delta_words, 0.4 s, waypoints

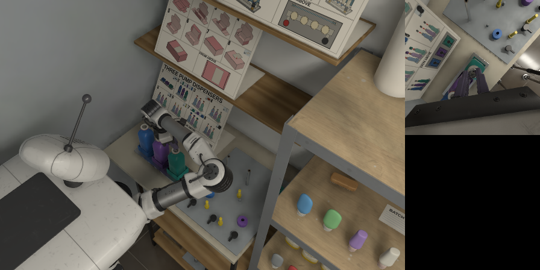R -119 1206 932, 31 95 5, 14 0 -99, 17. Base. Camera 1423, 0 78 63, 100 1 0

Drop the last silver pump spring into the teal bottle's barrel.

R left 1 down 21 close 17
